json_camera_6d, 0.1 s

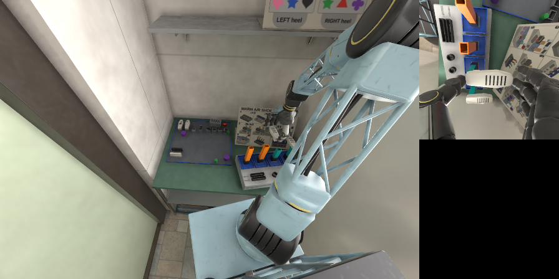R 395 -50 897, -2 62 79, -13 -78 61, 97, tips 0 -61 175, 30 69 178, 0 60 178, -30 68 178. Base. Camera 953, 0 -64 -77
{"arm": {"position": [0.395, -0.050, 0.897], "rotation": [-0.991, 0.093, -0.093, -0.130, -0.783, 0.608], "gripper": 0.097, "thumb": [0.000, -0.061, 0.175], "index": [0.030, 0.069, 0.178], "middle": [0.000, 0.060, 0.178], "ring": [-0.030, 0.068, 0.178]}, "base": [0.000, 0.000, 0.000]}

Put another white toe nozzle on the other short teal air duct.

{"arm": {"position": [0.427, -0.018, 0.906], "rotation": [-0.992, 0.093, -0.090, -0.129, -0.780, 0.613], "gripper": 0.083, "thumb": [0.000, -0.050, 0.175], "index": [0.030, 0.069, 0.178], "middle": [0.000, 0.046, 0.178], "ring": [-0.030, 0.068, 0.178]}, "base": [0.000, 0.000, 0.000]}
